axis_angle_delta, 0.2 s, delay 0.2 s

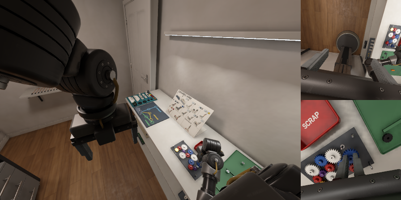R 293 -471 63, 0 0 -100, -98 22 0, 13. L 317 -1 536, 0 0 -100, 0 -100 0, 110. Base. Head -23 34. Camera 132 -34 800, 76 -32 -57, -39 -92 0

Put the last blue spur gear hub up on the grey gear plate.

right position: 0.3 0.4 -0.6; rotation: 0.27 0.51 0.82 0.3; gripper: 0.0
left position: 0.0 -0.1 0.0
base: 0.0 0.0 0.0
